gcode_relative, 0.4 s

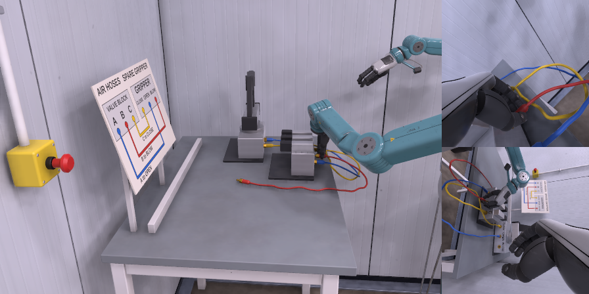R 458 -355 1146, 62 -17 -77, 42 90 14, 26, tips 15 26 124, 21 68 126, 4 67 125. L 542 -67 936, 2 1 -100, -28 96 0, 9, tips 17 -35 124, 21 -59 125, 5 -59 125. Base. Camera 161 1315 1520, 47 -80 -36, -87 -49 -5

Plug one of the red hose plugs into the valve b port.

T2 G91 G1 X2.3 Y1.7 Z-1.1 A0.0 B0.0 C0.0 S0.0
